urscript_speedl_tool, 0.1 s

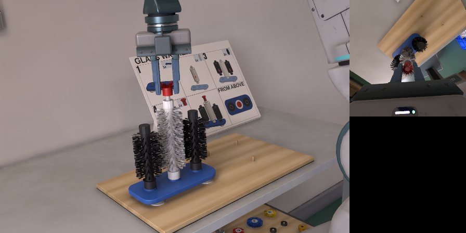R -30 189 823, 0 100 0, 100 0 -2, 27. Camera 434, -2 29 96, 100 7 0

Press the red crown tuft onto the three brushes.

speedl(in_tool([0.000, 0.000, 0.000, 0.00, 0.00, 0.00]), a=5)
rq_move(255)
